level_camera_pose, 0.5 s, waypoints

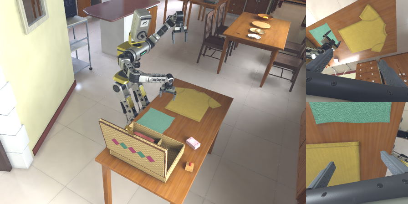R 216 1163 1631, 4 99 14, -95 -1 32, 110. L 289 765 1898, 13 95 -28, 90 0 44, 110. Base. Camera 1287, 5 60 80, 100 -8 0
R554791658504599514405499532110 L572691724513595472590500544110 B500500500

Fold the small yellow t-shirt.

R556796656500600500413500549110
